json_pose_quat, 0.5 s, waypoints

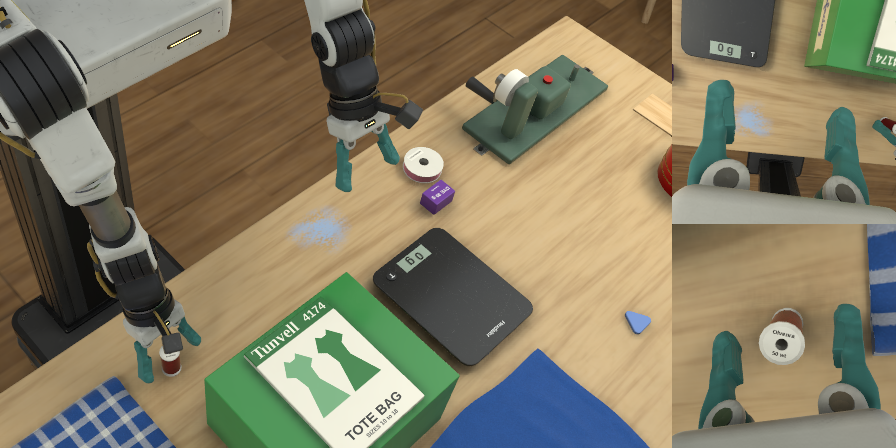R 426 -163 37, 34 2 -94, 5 -100 0, 72. L 481 150 269, 42 -3 -91, -7 -100 0, 72. Camera 949 -476 1149, -38 47 -79, 69 72 9
{"right": {"position": [0.426, -0.163, 0.037], "rotation": [0.005, -0.985, -0.023, -0.173], "gripper": 0.072}, "left": {"position": [0.481, 0.150, 0.269], "rotation": [0.009, 0.976, -0.034, 0.216], "gripper": 0.072}}

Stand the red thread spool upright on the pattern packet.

{"right": {"rotation": [0.002, -0.984, -0.023, -0.175], "gripper": 0.032}}
